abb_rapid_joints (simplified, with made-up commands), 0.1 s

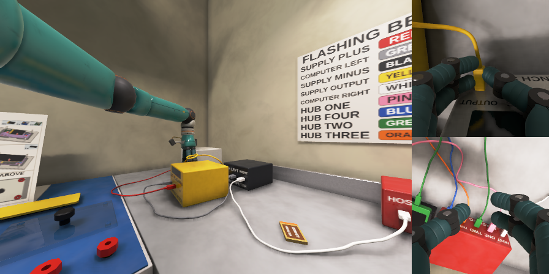R joints 119 74 -68 111 110 -100 -36, 448 -194 213, 0 0 -100, -21 98 0, 21, tips 0 -19 146, 12 19 147, -12 19 147. L joints 98 69 -75 46 -78 90 65, 604 459 50, -7 -9 -99, 40 91 -11, 4, tips 0 10 145, 12 -10 146, -12 -12 147. Torso joints 408. Base. Head 36 0. Camera 173 53 189, 81 59 0, 59 -81 0
T_ROB_R: MoveAbsJ [118.6,74.5,-68.0,110.9,110.4,-99.5,-36.3], v10, fine, tool0;
T_ROB_R: g_MoveTo 20.9;
T_ROB_R: Set_thumb [0.0,-19.3,145.6];
T_ROB_R: Set_index [11.5,18.7,146.6];
T_ROB_R: Set_middle [-11.5,18.8,146.8];
T_ROB_L: MoveAbsJ [98.0,68.7,-74.9,46.1,-77.9,90.3,65.5], v10, fine, tool0;
T_ROB_L: g_MoveTo 3.8;
T_ROB_L: Set_thumb [0.0,10.3,144.5];
T_ROB_L: Set_index [11.5,-9.6,145.8];
T_ROB_L: Set_middle [-11.5,-11.7,146.5];
Set_torso [407.7];
Set_base [0.0,0.0,0.0];
Set_head [36.0,0.0];

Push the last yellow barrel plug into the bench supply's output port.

T_ROB_R: g_MoveTo 21.5;
T_ROB_R: Set_index [11.5,18.4,147.0];
T_ROB_R: Set_middle [-11.5,18.3,146.9];
T_ROB_L: MoveAbsJ [98.3,67.6,-75.0,43.9,-78.2,90.9,64.5], v100, fine, tool0;
T_ROB_L: g_MoveTo 0.0;
T_ROB_L: Set_thumb [0.0,-6.4,135.8];
T_ROB_L: Set_index [11.5,3.2,140.8];
T_ROB_L: Set_middle [-11.5,3.1,139.7];
Set_head [35.9,0.0];
